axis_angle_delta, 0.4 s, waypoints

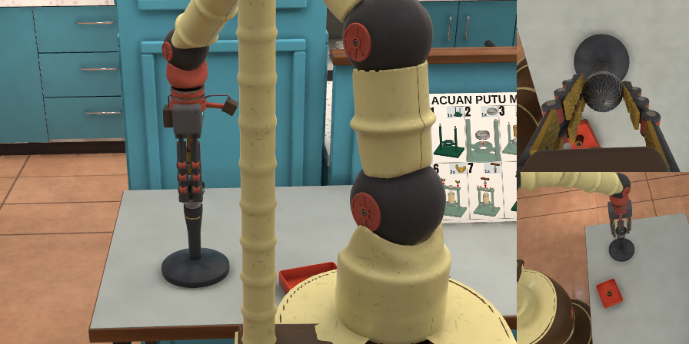R 474 321 194, 1 0 -100, 100 0 1, 50. Camera -925 199 855, 91 -1 -41, -1 -100 0

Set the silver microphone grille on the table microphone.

position: 0.0 0.0 -0.4; rotation: -0.57 0.79 -0.23 0.3; gripper: 4.1
